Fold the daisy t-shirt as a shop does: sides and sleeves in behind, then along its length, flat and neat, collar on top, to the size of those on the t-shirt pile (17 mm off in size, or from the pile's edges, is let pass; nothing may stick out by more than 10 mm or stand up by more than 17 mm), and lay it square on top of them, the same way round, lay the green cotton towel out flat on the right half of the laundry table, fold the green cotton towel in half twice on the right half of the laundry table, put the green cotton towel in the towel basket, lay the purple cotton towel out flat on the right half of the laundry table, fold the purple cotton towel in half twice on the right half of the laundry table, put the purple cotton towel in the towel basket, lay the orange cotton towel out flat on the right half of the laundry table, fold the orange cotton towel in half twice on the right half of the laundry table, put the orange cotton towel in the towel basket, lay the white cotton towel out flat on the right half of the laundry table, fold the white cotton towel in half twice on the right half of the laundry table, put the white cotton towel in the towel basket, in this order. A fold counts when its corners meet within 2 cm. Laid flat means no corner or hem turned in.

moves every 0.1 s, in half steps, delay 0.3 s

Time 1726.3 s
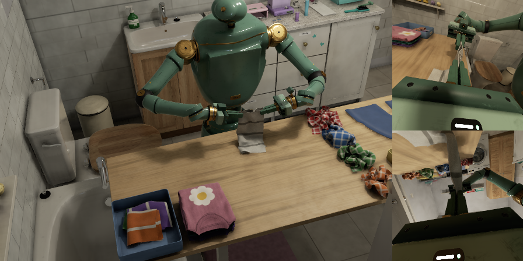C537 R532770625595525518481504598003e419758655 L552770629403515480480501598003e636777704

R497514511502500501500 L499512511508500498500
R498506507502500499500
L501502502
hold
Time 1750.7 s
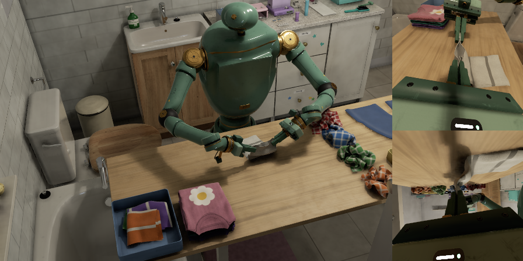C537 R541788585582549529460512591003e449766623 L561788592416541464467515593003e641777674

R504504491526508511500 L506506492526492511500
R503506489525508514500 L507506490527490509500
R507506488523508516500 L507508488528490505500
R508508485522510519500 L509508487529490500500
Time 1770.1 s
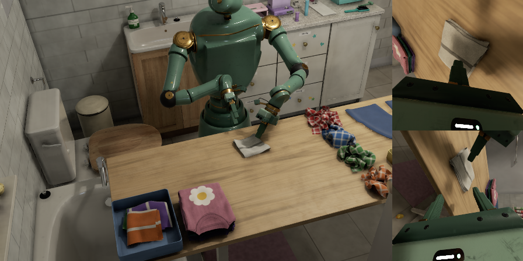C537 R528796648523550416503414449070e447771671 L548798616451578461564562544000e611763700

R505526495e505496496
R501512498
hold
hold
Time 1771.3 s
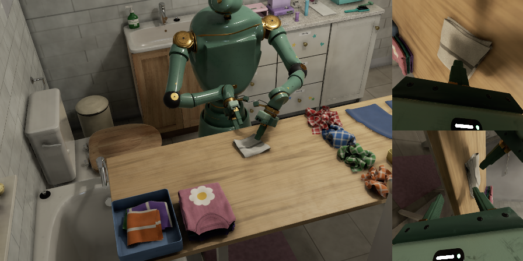C537 R531807648525544414512410458070e450772670 L548799615452579462565561545000e609763699

L501504502
L501510502
L502516499
L502518499
L502520501
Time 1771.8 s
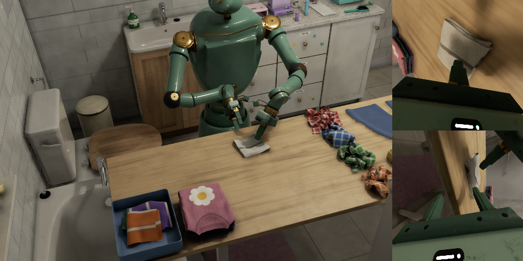C537 R531807648525544414512410458070e450772670 L548799615452579462565561545000e609763699

L503518503
L503514503
L503508503
hold
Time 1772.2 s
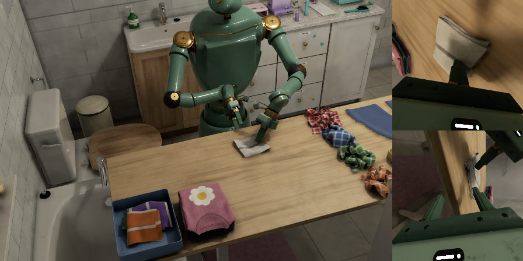C537 R531807648525544414512410458070e450772671 L548803615452579462565561545000e609765700

hold
hold
L500504506
L497504513
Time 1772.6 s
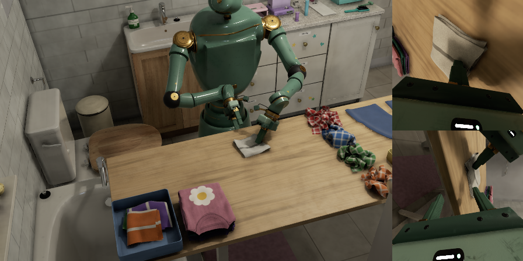C537 R531807648525544414512410458070e450772671 L548805615452579461565562544000e609766701

L495504520499502498500
L492504525
L493504527502502499500
L495506526502504499500
L494506524
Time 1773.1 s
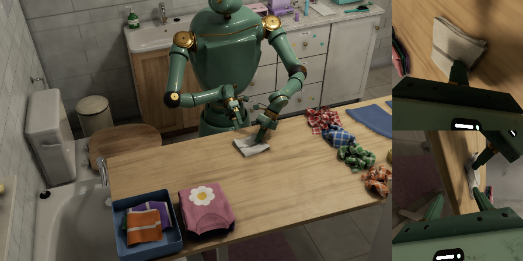C537 R531807648525544414512410458070e450772670 L548805617452578461565562544000e610767702

L494504524502504499500
R500500500 L492504525
L492504525
L492506525500504500500
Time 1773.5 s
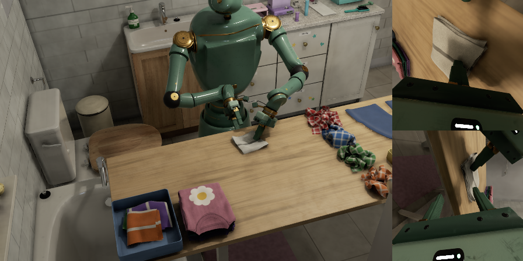C537 R531807648525544414512410458070e450772670 L546805623451579462566562542000e613768704

L493506527
L493506527502504499500
L493506527
L493506527502502499500
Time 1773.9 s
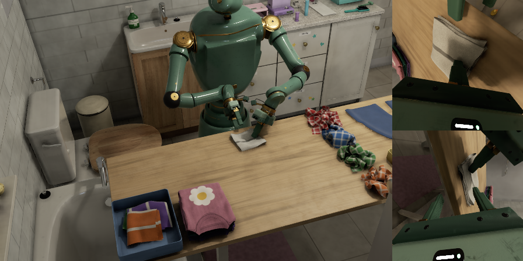C537 R531807648525544414512410458070e450772670 L545805627450578463567562541000e615769706

L493506527502504499500
L495504526
L497504526501504498500
L495504526
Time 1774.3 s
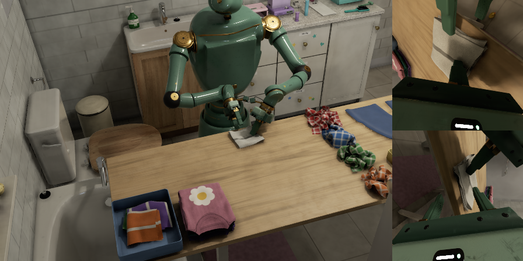C537 R531807648525544414512410458070e450772670 L544805632449578464567562540000e617771708

L493504527502502499500
L493504527502502499500
L492504525502504499500
L494504522
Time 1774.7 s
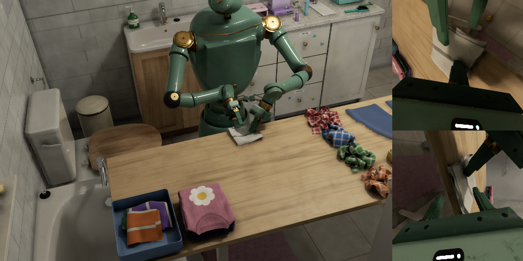C537 R531807648525544414512410458070e450772670 L543805637449579465569562539000e619771710

L494504516
L496504509
hold
hold
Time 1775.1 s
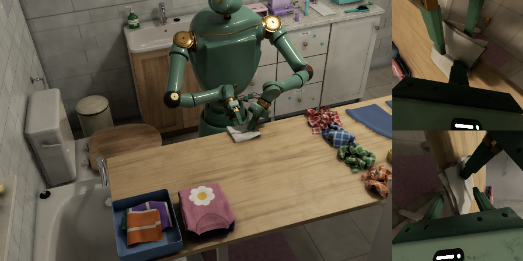C537 R531807648525544414512410458070e450772670 L542805642448579466569562538000e621772711

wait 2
R501498502500500500495
hold
R501498502500500500495
R499498502
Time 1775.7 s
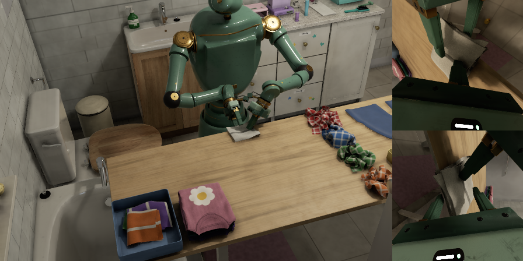C537 R531807648525544414512410458070e450772671 L541805643448579466569562538000e621772712

R499498502500500500495
hold
R499498502500500500495
R497498503
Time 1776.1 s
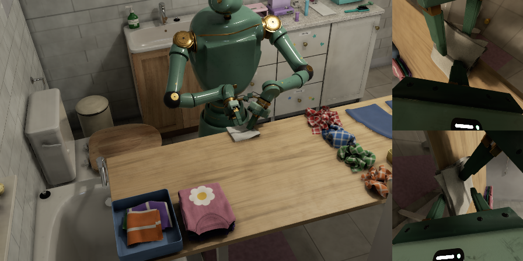C537 R531807648525544414512410458059e450773671 L541805643448579466569562538000e621772712

R497498503500500500495
R499498502
R499498504500500500495
R499496504
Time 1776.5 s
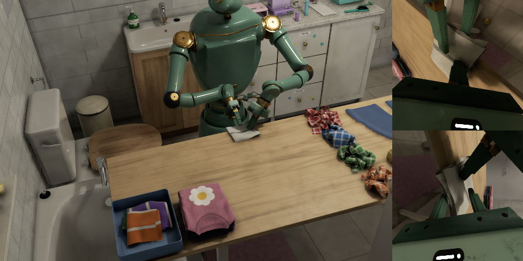C537 R531806648525544414512410458049e450773671 L541805643448579466569562538000e621772712

R499496504500500500495
R499498502
R499498502500500500495
hold
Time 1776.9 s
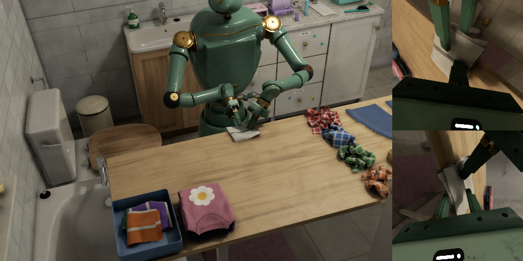C537 R531806649525544414512410458039e450773671 L541805643448579466569562538000e621772712

R500500500500500500495
hold
R500500500500500500495
hold
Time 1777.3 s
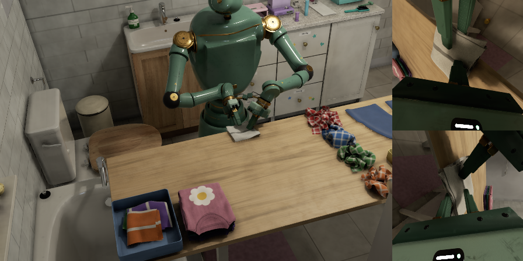C537 R531806649525544414512410458029e450773671 L541805643448579466569562538000e621772712

R500498500500500500495
hold
R500498500500500500495
hold
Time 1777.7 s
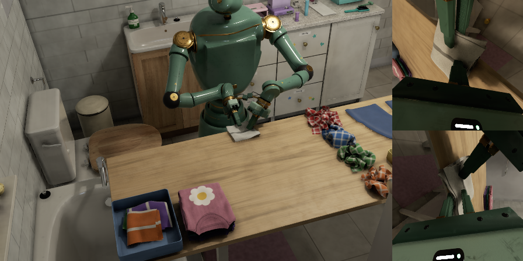C537 R531806649525544414512410458019e450773671 L541805643448579466569562538000e621772712

R501500502500500500497
hold
R498500501500500500497
R498500501
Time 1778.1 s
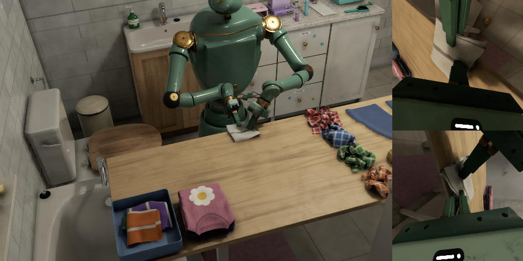C537 R531806649525544414512410457009e450773671 L541805643448579466569562538000e621772712

hold
R501500502500500500504
hold
R500500500
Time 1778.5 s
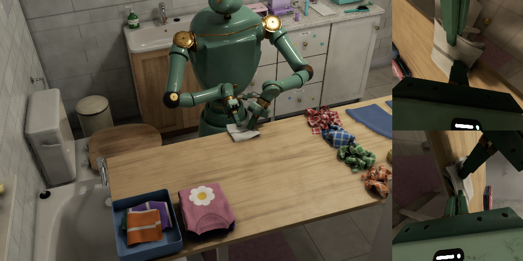C537 R531805649525544414512410458004e449773671 L541805643448579466569562538000e621772712

hold
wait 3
L501496502
L501488502
L501478502
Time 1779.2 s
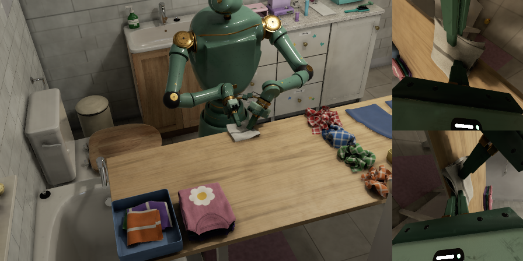C537 R531806649525544414512410458004e450773671 L541805643448579466569562538000e621772712

L503470503
R499498498502500501500 L507464502
R499494498505500503500 L513462501
R499486496507500502500 L519464507
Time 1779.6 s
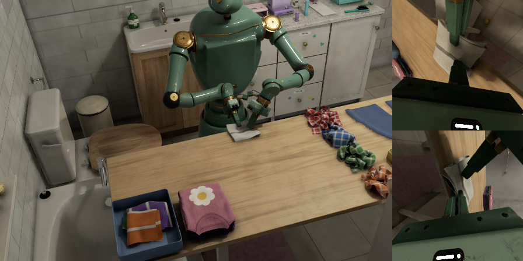C537 R531806649525544414512410458004e450773671 L541802643448579467569561538000e621771711

R500480494509502502500 L526466511
R500476492509502502500 L531468514
R500476492507500502500 L530470512
R499474490507500502500 L532470512
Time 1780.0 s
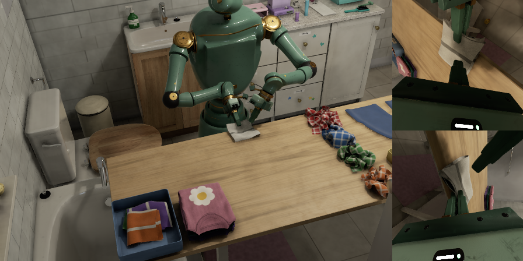C537 R530804649524548416513412454004e449772671 L545794644449579467569561538000e625767710

R499470490507502502500e503482487 L533472514
R497470490507502502500 L533472514
R495472489509502504500 L531470514
R491466484511504503500 L534466517
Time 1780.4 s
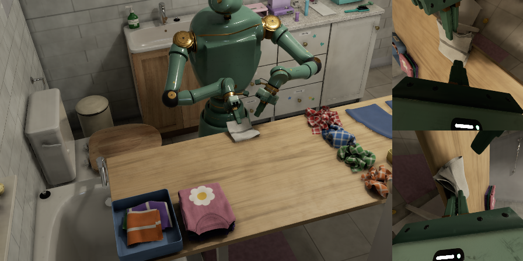C537 R530799646523553418514415449004e449770669 L551788647448579466569561538000e631763713

R488458480514504504500 L535464519
R484452480514504504500 L534466517
R480452481513504503500 L532468516
R478454481511504503500 L528472517
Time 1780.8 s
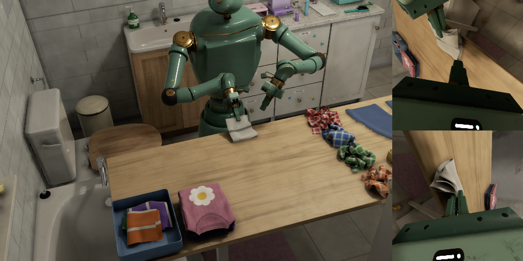C537 R529792643520559422515420443004e449766667 L559781650448579466569561538000e637759716

R478454479511504503500 L526472520
R474456480511506503500 L526474518
R471456479511506503500 L523474516
R467452480511504503500 L521476515
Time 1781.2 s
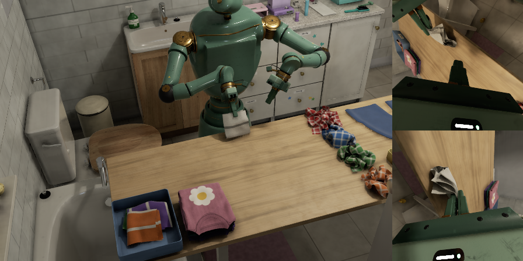C537 R525782639517567428515426435004e446760664 L565775654448579466569561538000e642754720

R463448479509504502500 L521476515
R460450482509504502500 L519476515
R458450483509504502500 L518476514
R456452483507504502500 L518478514
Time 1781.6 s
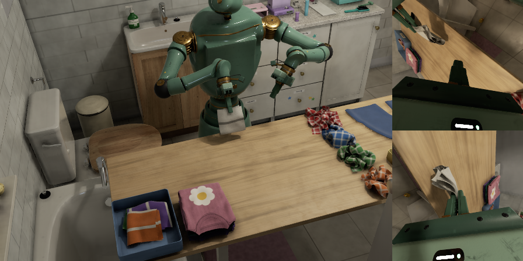C537 R518772635513573433514432428004e442751662 L571769657449579466569561538000e646750724

R453454482507504502500 L518480514
R455456479507504502500 L514482515
R455458479506504500500 L512482513
R455458479506504500500 L511482511
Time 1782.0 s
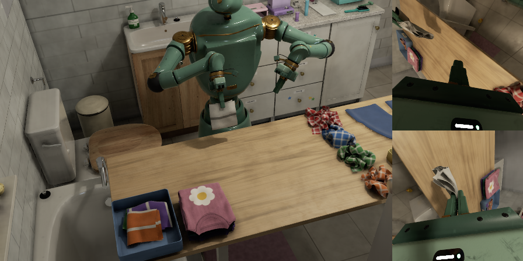C537 R508760630510577437513436424004e433741663 L575764660448579466569561538000e650746728

R455460479506504500500 L510484512
R463468486504504501500 L507488510
R473478491502502501500 L502492508
R484488496 L501494504
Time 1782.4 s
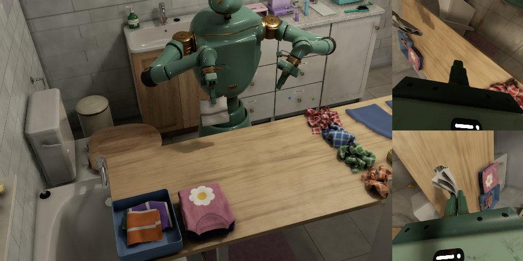C537 R499752626509580440511440421004e428736665 L578761662448579467569561538000e651745730

L501498502
R500498500
hold
hold
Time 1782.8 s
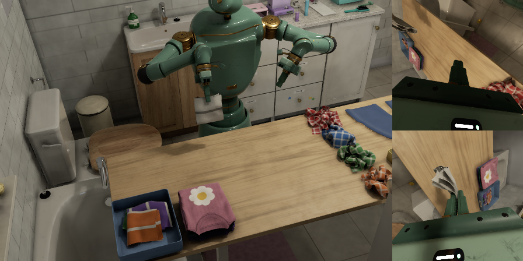C537 R494749624508581442511441420004e425733667 L578759663448579467569561538000e652743731

hold
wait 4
B502500500
B504500500
B506500500
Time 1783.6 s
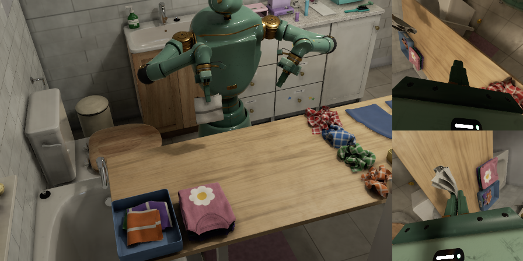C537 R494748624507581442511441420004e425733667 L578759663448579467569561538000e652743731

B508499500
B510499500
B512500500
B513500500
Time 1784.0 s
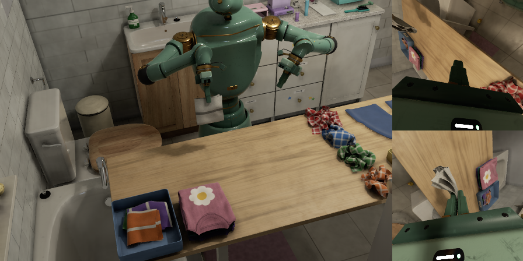C537 R495748622507581442511441420004e425733666 L579759662448579467569561538000e653744730

B515499500
B517499500
B518499500
R500500500 B519499500
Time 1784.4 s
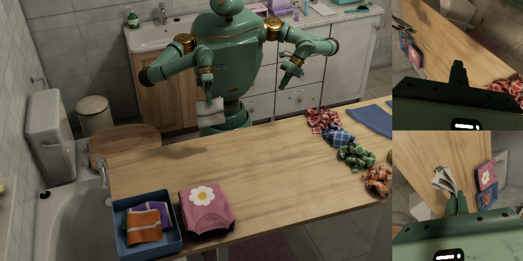C537 R496748617507581442511441420004e426733661 L580760657448579467569561538000e654743725

B521499500
B522499500
B524499500
B524499500
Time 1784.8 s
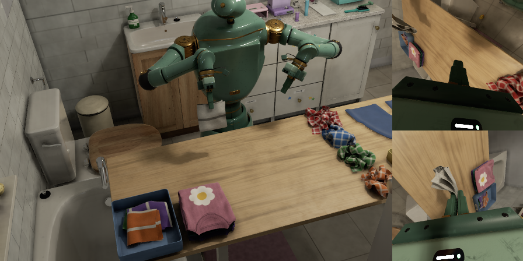C537 R498748610507581442511441420004e428733653 L582759649448579467569561538000e655743717

B524499500
B525499500
B526498500
B527498500
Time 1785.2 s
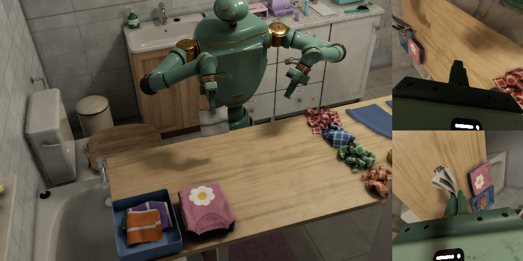C537 R500749600507581442511441420004e430733644 L584760639448579467569561538000e657744708

B527499501
B526499501
B526499500
B526499500
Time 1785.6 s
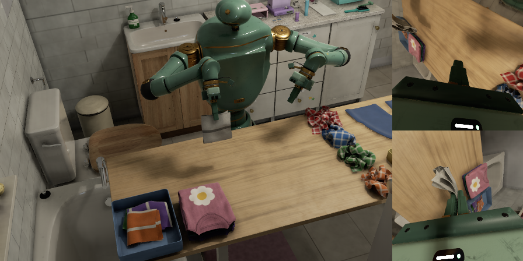C537 R502749587508581442511441420004e433733630 L586760626449579467569561538000e660743694

B526499500
B525498500
B524498500
B523499500
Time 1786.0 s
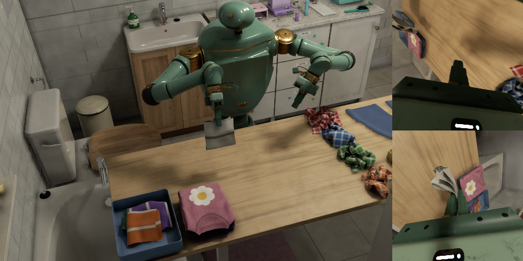C537 R504748578508581442511441420004e435733622 L588759617449579467569561538000e662743686

B523499500
B521499500
B520499500
B519499500
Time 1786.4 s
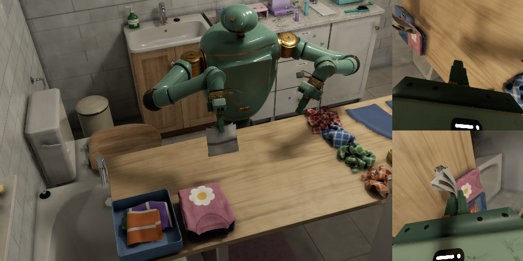C537 R506749568508581442511441420004e437733612 L590759607449579467569561538000e664743676

B517499500
B516499500
B514500500
B513500500
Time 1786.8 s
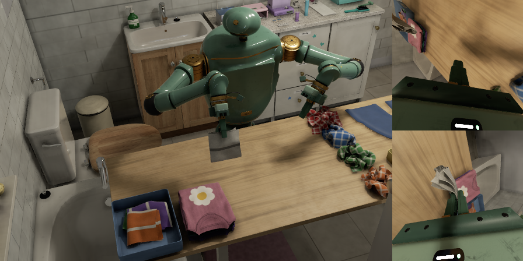C537 R508748559508581442511441420004e438733603 L592759599448579467569561538000e666743668

B511499500
B509499500
B506500500
B504500500
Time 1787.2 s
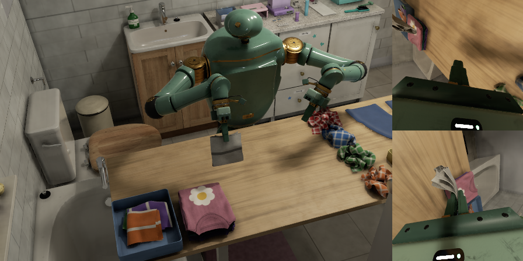C537 R510748554507581442511441420004e440733597 L594760593448579467569561538000e667743661

B503500500
hold
hold
hold
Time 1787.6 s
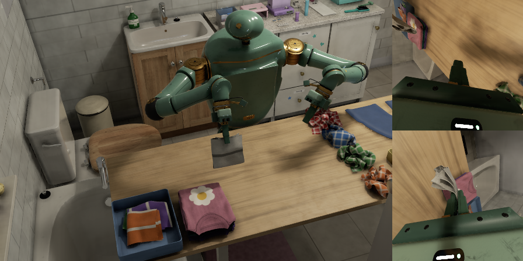C537 R510748551507581442511441420004e440733594 L594759591448579467569561538000e668743659

hold
hold
hold
R485498492 L502498506500500500540
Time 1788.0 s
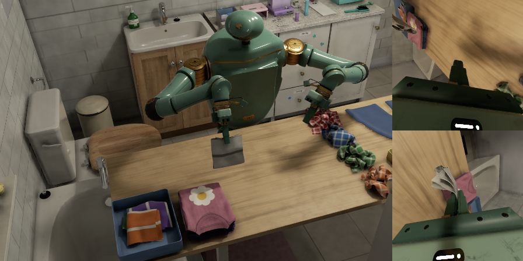C537 R510748551507581442511441420004e440733594 L594759590448579467569561538000e668743658

R469498479498500501500 L506498513500500500540
R452498468496500499500 L509498516500500500540
R441496458 L510496520500500500540
R436496456496502499500 L510496522500500500540
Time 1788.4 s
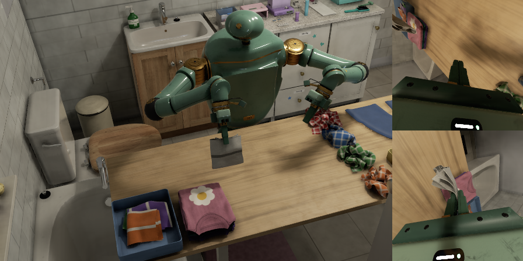C537 R508748550507581442511441420004e440733594 L595759591448579467569561538016e668743658

R439496459494502500500 L510498522
R439494459493500498500 L510498522
R438494457 L508498523
R436496456496500499500 L508498523
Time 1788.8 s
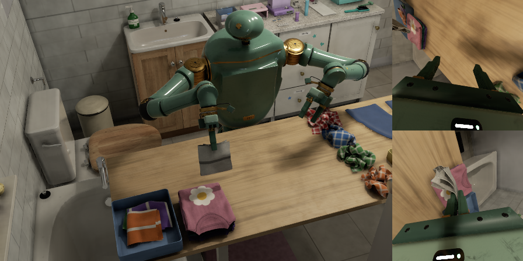C537 R496748541508579439510439422004e433736599 L597759595449579466569561538080e670743663

R438498455494502500500 L508498521
R438500457494502500500 L510498520
R441500458496500499500 L509498518
R444502462496500499500 L509498516
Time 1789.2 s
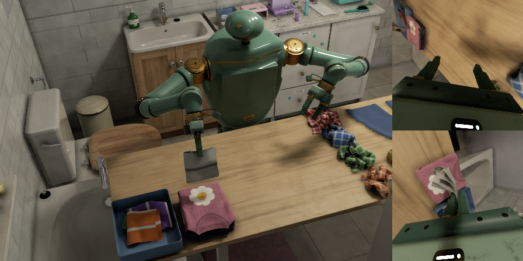C537 R482747532508577437510436424004e427738605 L599759600449579466569561538080e672742668

R445506466494500500500 L508498514
R445506468494500500500 L508498514
R447506465494502500500 L507498517
R446506461494502500500 L507498517
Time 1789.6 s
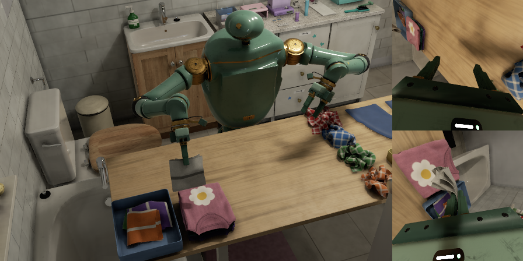C537 R470748523509575434510434426004e424739609 L601759603449579466569561538080e674741672

R446506461496500499500 L507498517
R447508461496500499500 L507498517
R450510462494500500500 L507498519
R447510461494500500500 L507498519
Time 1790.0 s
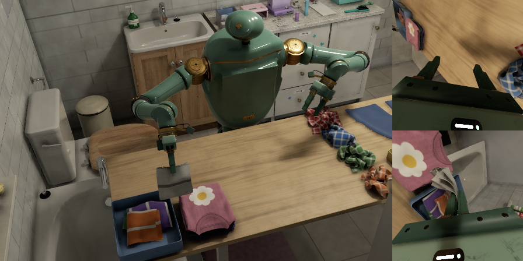C537 R458750515509572431509431428004e422740611 L602758606449579466569561538080e675740677

R444508462493502498500 L509498518
R447510465491502498500 L509498518
R453514472492500500500 L509498516
R458516476494500500500 L508498514
